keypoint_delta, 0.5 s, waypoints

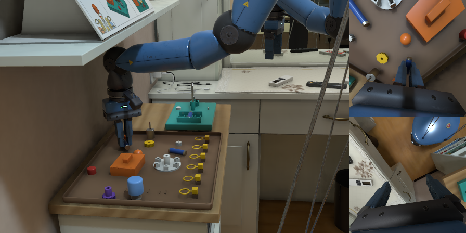R 351 324 1520, 0 100 0, -48 0 -88, 94. L -159 450 1052, -1 100 0, -93 0 -37, 13. Base. Camera 481, -2 34 94, 100 5 0

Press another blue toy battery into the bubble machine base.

R500500500 L619454576513501509491501489 B500500500
